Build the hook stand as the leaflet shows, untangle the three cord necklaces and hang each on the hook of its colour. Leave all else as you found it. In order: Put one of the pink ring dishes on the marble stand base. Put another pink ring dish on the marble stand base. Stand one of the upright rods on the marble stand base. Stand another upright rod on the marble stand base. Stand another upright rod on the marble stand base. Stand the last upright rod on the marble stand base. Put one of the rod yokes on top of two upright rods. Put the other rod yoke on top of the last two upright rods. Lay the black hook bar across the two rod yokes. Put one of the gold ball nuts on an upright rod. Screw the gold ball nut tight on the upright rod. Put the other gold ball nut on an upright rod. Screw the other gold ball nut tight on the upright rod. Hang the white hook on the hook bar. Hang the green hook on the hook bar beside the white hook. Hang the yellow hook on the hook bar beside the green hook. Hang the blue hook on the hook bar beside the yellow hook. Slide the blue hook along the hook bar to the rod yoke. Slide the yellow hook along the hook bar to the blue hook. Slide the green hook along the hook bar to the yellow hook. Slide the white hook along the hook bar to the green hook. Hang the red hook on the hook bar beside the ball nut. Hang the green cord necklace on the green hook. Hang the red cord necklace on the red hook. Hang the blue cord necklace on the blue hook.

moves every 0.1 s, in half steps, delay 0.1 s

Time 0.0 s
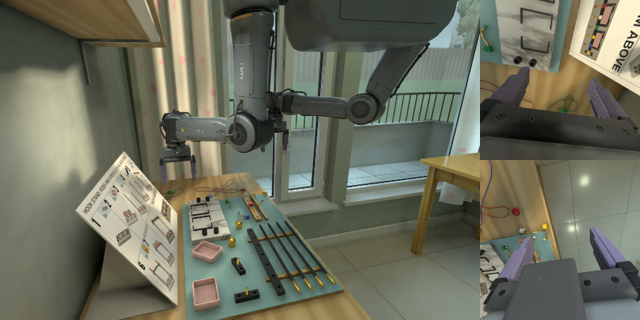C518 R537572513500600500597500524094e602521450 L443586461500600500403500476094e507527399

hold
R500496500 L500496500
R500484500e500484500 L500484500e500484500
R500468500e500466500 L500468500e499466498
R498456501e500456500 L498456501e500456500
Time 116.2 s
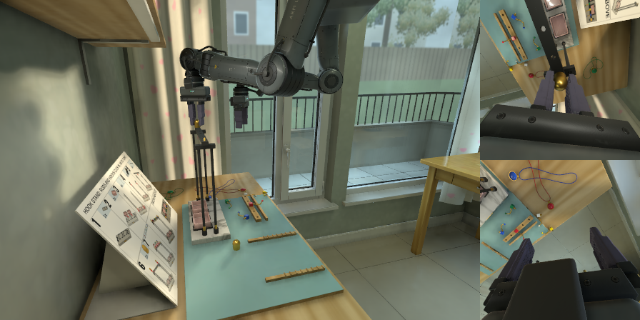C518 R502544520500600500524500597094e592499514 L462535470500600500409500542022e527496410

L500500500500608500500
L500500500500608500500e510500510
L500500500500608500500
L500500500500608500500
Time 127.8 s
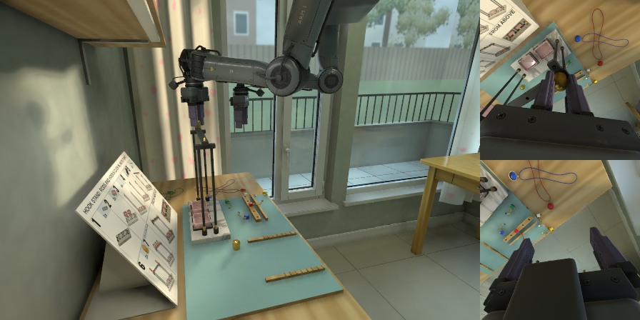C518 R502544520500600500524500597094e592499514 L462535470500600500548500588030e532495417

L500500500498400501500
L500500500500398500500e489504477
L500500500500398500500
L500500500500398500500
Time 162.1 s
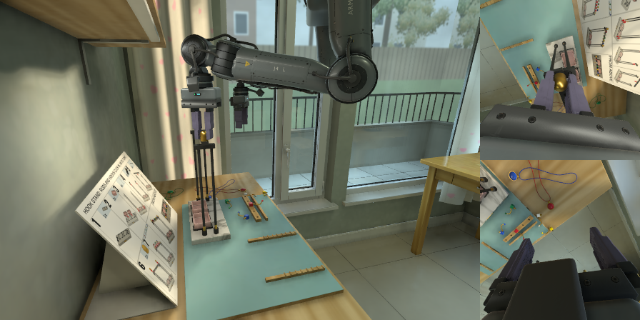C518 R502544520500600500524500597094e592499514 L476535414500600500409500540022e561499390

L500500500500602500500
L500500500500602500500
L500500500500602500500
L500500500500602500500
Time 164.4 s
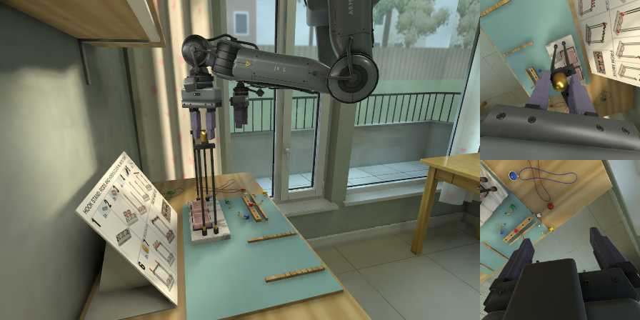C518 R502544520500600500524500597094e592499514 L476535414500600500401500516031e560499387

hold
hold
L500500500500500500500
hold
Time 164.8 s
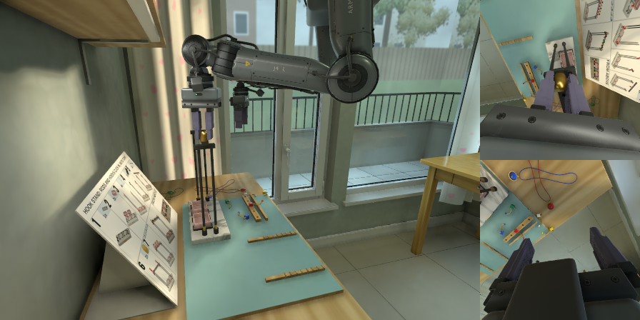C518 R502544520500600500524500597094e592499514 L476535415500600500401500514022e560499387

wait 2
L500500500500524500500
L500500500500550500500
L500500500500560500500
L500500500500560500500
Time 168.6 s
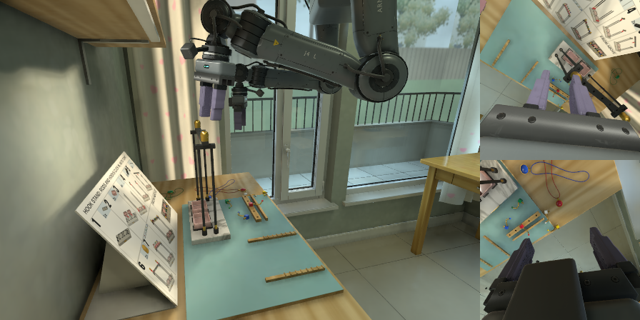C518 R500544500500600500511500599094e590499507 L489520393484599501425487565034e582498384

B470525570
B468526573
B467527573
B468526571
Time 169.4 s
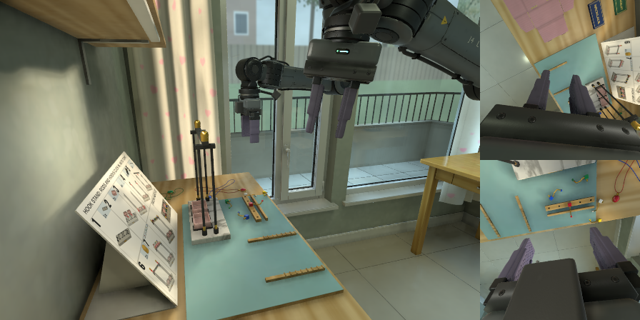C518 R511545446500600500472500596094e591499485 L541520342485599495406487532034e632498369

B488510528
B494505515
hold
hold
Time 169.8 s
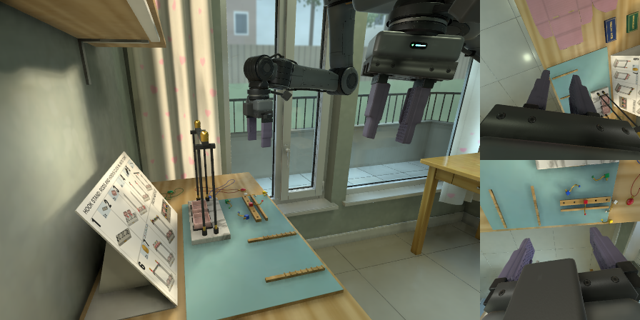C518 R515545436500600500465500594094e592499482 L553520335485599494404487525034e640498369

hold
hold
hold
R497516511503492505460
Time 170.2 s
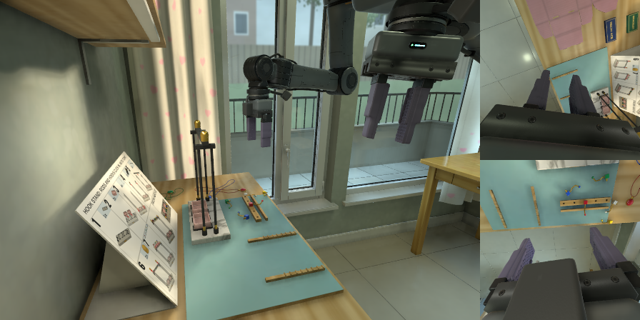C518 R514545437499600500464500593094e592499482 L552520335485599494404487525034e639498369

R494538522505482513460
R493560536509472520460
R489574545511466523500
R487586556510460524460
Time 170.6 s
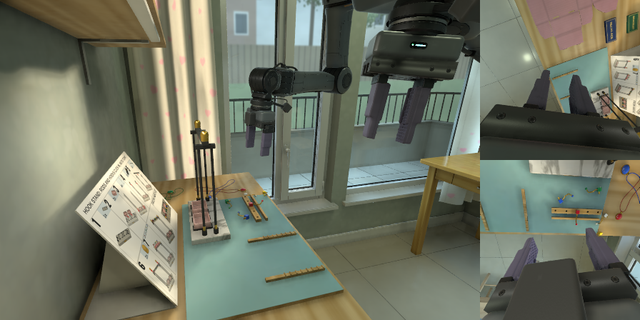C518 R513559445484598506445486583060e590497499 L552520335485599494404487525034e639498369

R486592564508458521460
R486590571503460512468
R482586573498462504500
R484584576494466494500
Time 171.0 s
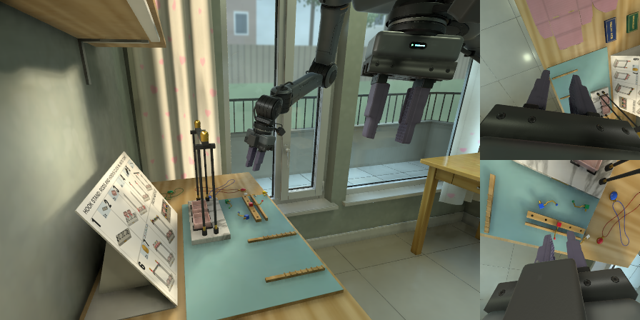C518 R510577459475597502427480565021e586491514 L552520335485599494404487525034e639498369

R485578581493466488500e483498507
R486574582492466482500e460498507
R483570586491466480500
R484566583490468478500
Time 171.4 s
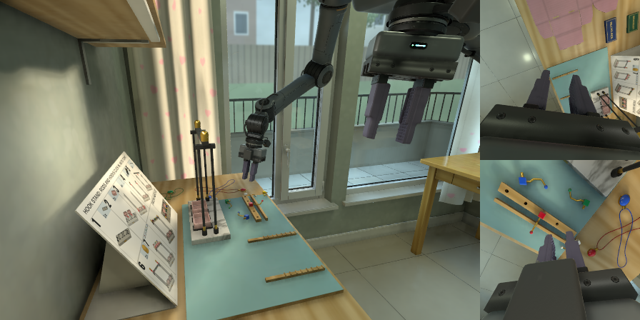C518 R506595479490599490409495542021e578490516 L552520335485599494404487525034e639498369

R486558580491470477500
R490544562493476481500
R495528542495484487500
R500514521
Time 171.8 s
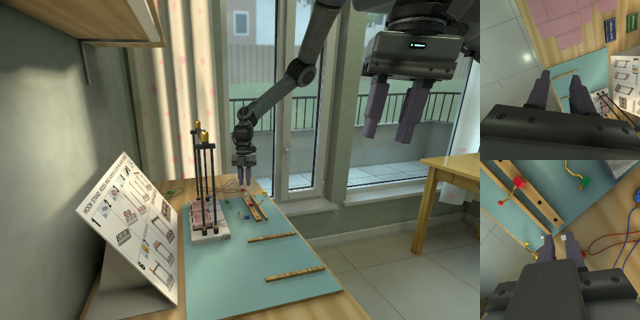C518 R504603490503599484404508527021e561489514 L552520335485599494404487525034e639498369

R500504507
hold
hold
R498512501501502495500
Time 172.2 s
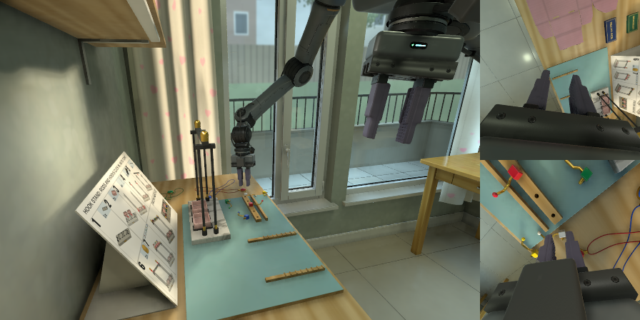C518 R504604491505599484404509527021e560489513 L552520335485599494404487525034e639498369

R497522502500502488500
R497530499
R502538499501500497500
R508542498
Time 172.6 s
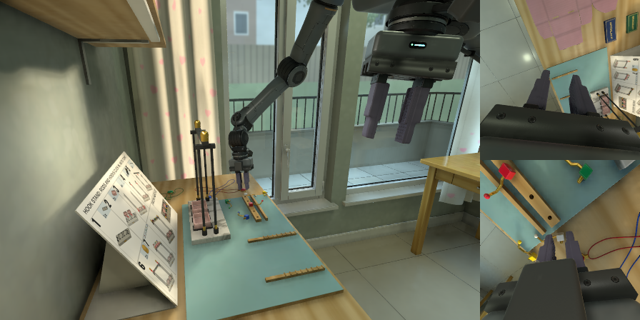C518 R504611491510598484405514528021e551489506 L552520335485599494404487525034e639498369

R503536498
R503520501
R501506502
hold
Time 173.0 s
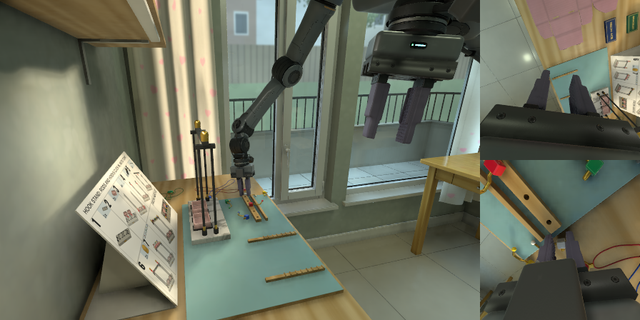C518 R505615491510598484405514528021e547489501 L552520335485599494404487525034e639498369

R500502500500500500486
hold
hold
hold
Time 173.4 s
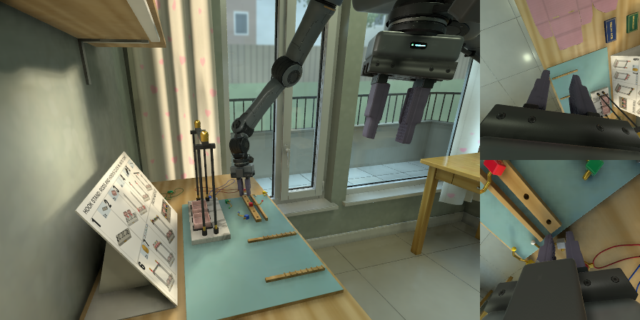C518 R505615491510598484405514527018e547489501 L552520335485599494404487525034e639498369

hold
R500502500
hold
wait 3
R503478501
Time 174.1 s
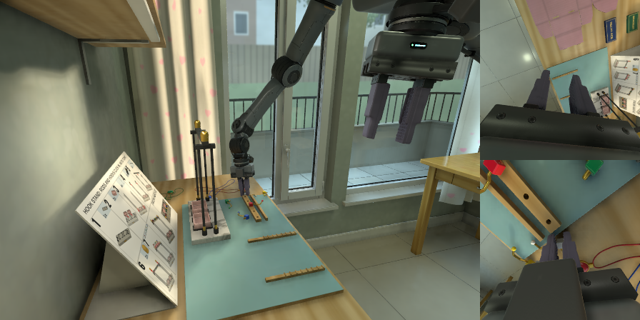C518 R505615491510598484405514528013e547489501 L552520335485599494404487525034e639498369

R506452503500502500500
R513440506498502501500
R512440500494502506500
R504438486488506512500
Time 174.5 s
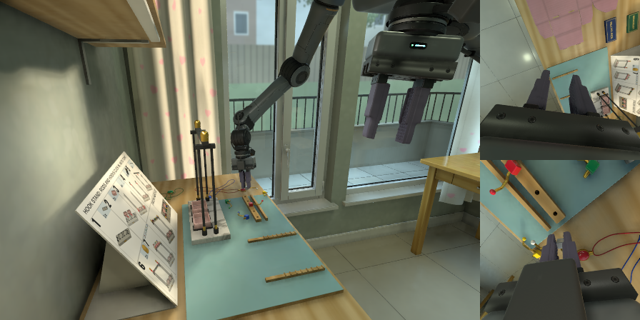C518 R507602491506598482405511529013e560489514 L552520335485599494404487525034e639498369

R491434473481510516500
R481422455473512525500e574494531
R472410444467516531500e587494526
R472402440463518536500e588496516
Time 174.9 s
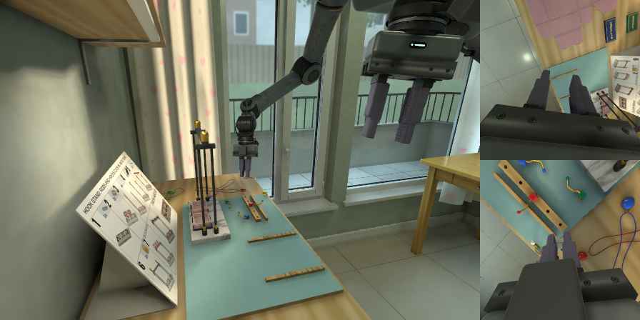C518 R503587483488593466407502536013e576487521 L552520335485599494404487525034e639498369

R468396437461518537500
R467394436460518535500
R465392435457520534500
R463392436457518534500
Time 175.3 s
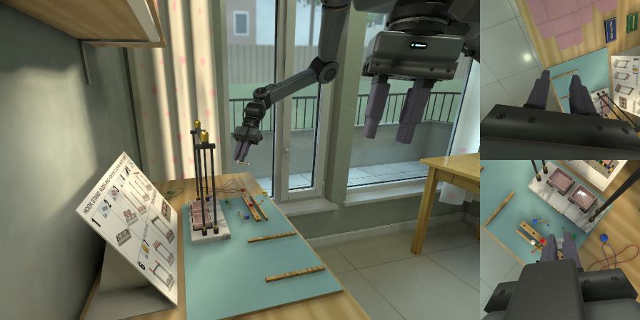C518 R496564469460573445414491550013e593487520 L552520335485599494404487525034e639498369

R466392437457518534500
R463392436457518534500
R463394436456516532500
R460400435456516532500e522524430
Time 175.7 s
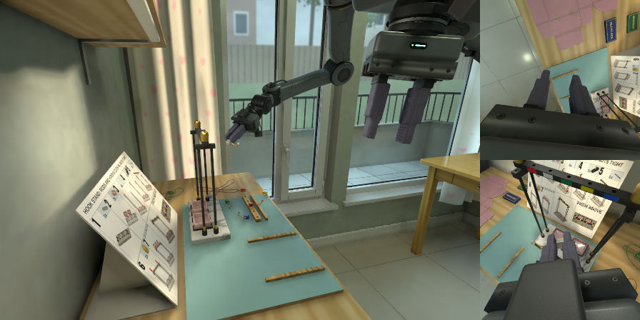C518 R488541455438541433424489564013e602490511 L553520335485599494404487525034e639498369

R459412434455514531500
R462436439460512526500
R463460448466508522500
R466486453473504518500
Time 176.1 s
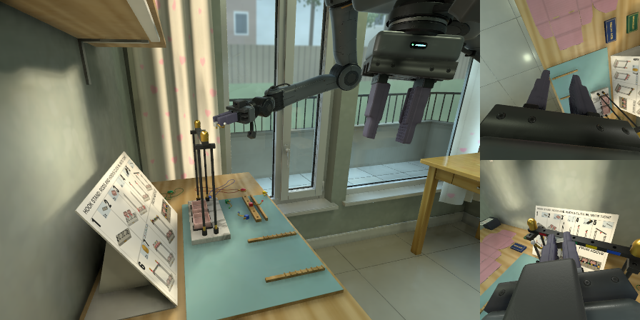C518 R480527442427507432432495573013e601495496 L553520335485599494404487525034e639498369

R468504456478502513500
R472512463483500510500
R478510471488500507500
R486506485493500504500
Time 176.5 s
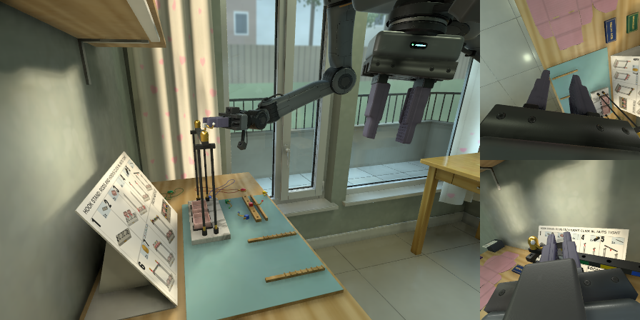C518 R473528434427491433432499574013e592498490 L552520335485599494404487525034e639498369

hold
hold
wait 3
R500502500
R497508499
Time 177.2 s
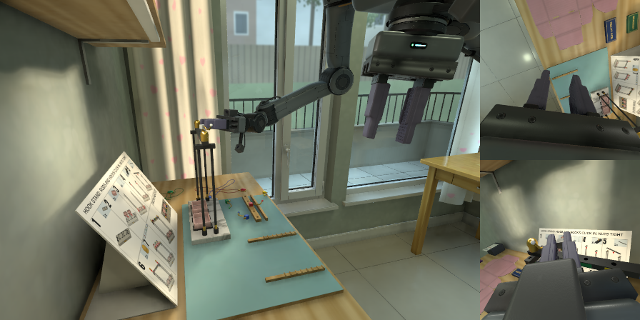C518 R473528433427490433432500574013e591498489 L552520335485599494404487525034e639498369

R497510499
R497510499
R498512501
R498512501
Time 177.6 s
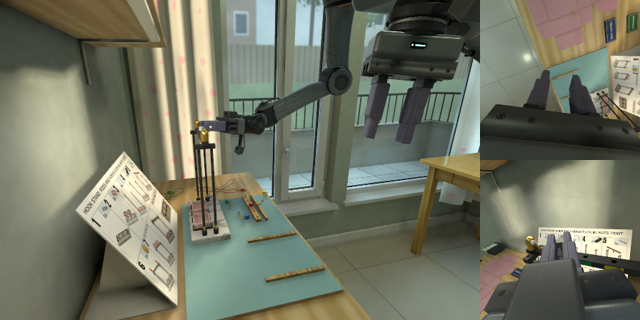C518 R472531433427490433432500574013e589499490 L552520335485599494404487525034e639498369

R500512500
R502510499
hold
R500502500
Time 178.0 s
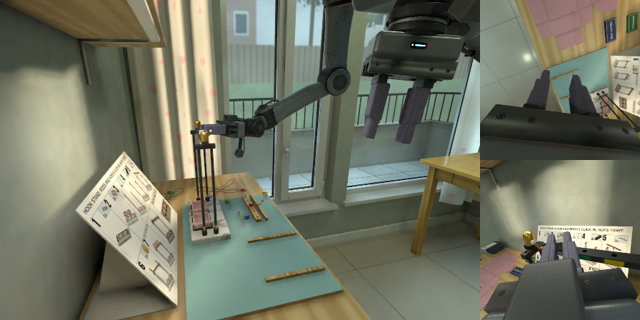C518 R472533433427490433432499574013e588499490 L552520335485599494404487525034e639498369

hold
R500500500
R500500500502500499510
R500500500502500499505
hold
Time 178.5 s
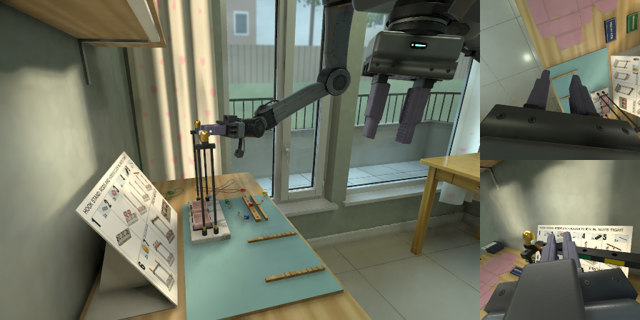C518 R472533433427491433432499574013e588499490 L552520335485599494404487525034e639498369

hold
hold
hold
hold
hold
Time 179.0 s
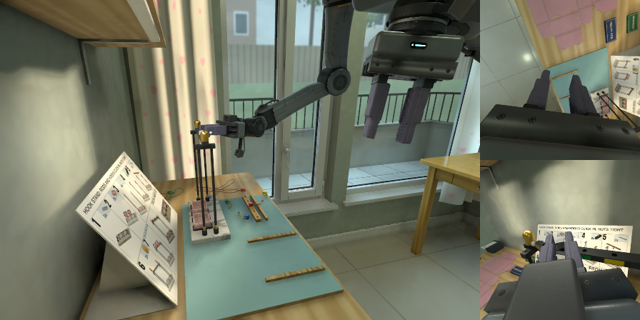C518 R472533433427491433432499574018e588499490 L552520335485599494404487525034e639498369

R518502515
R534506531500500500503
R533516532501500495500
R518522522506500490500
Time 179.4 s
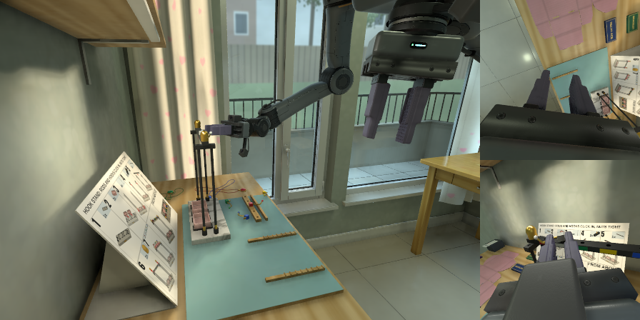C518 R477535438426493433432500574018e593497492 L553520335485599494404487525034e639498369

R508534518514502480500
R510550524520502470500
R513566530525502463500
R514576536529504458500
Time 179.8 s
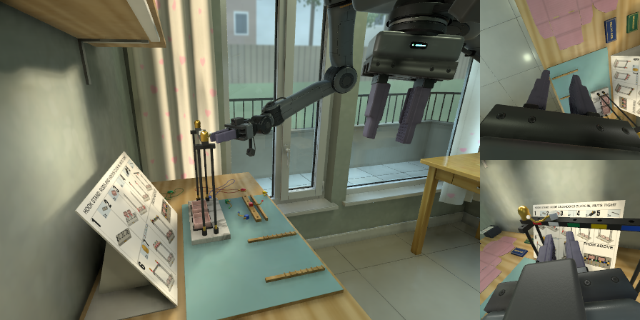C518 R480545443427517434434504575021e597496495 L552520335485599494404487525034e639498369

R515580538530504452500e505498509
R513580539530504452500
R510578538530506452500
R510578538530506452500
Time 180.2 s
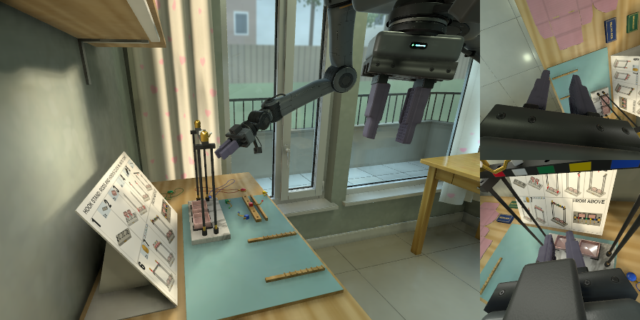C518 R483563452438555445439509579021e596496498 L552520335485599494404487525034e639498369

R510578538533506453500
R510578541533508453500
R508578542534508455500
R505576541537508456500
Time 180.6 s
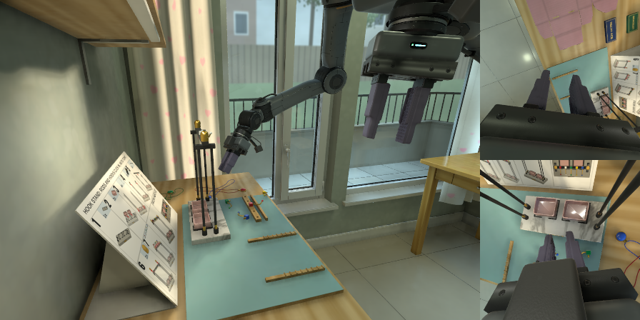C518 R485582462463588468448509585021e585497498 L552520335485599494404487525034e639498369

R503576540539510459500
R500574539541510462500
R501566537538508466500
R498554532532508472500
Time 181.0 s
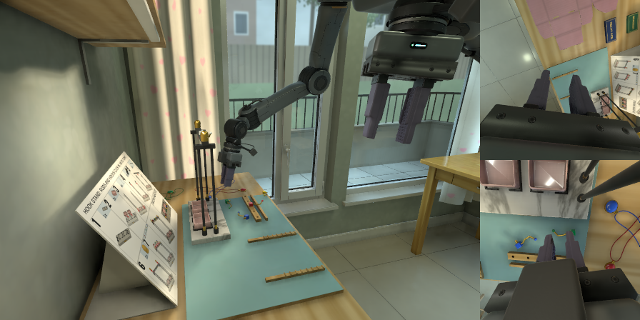C518 R485596469486599494454499589021e567497494 L552520335485599494404487525034e639498369

R499538522523506480500
R501524513515504486500
hold
R501502502
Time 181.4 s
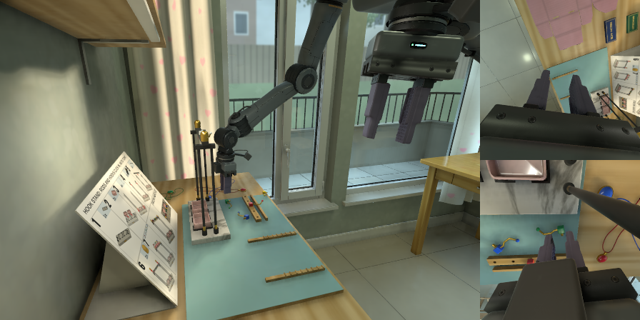C518 R485602473497600506457493590021e557496490 L552520335485599494404487525034e639498369

hold
hold
hold
hold
R496518498502498499500
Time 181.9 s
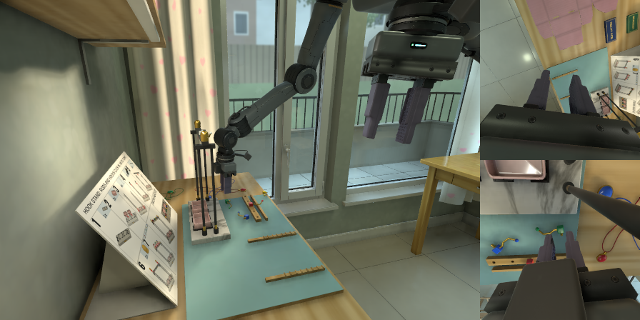C518 R485602473496600506457493590021e558496490 L552520335485599494404487525034e639498369

R492536498501496497500
R493538500499496498500
R497534502
R499532503
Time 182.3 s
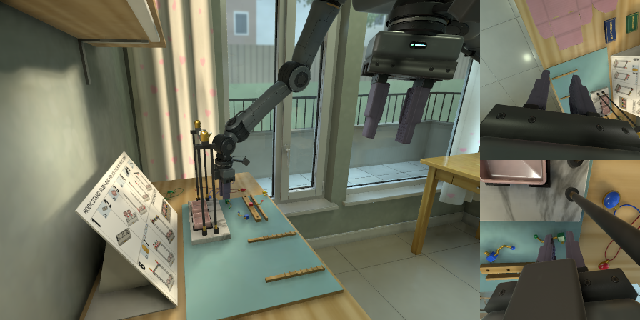C518 R484610473498600506455493589021e549494485 L552520335485599494404487525034e639498369

R498526501
R498514501
hold
hold
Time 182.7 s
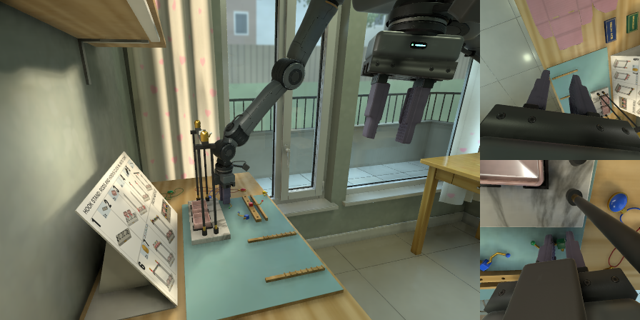C518 R484613473497600506455493589021e544492482 L552520335485599494404487525034e639498369

R500500500500500500486
hold
hold
hold
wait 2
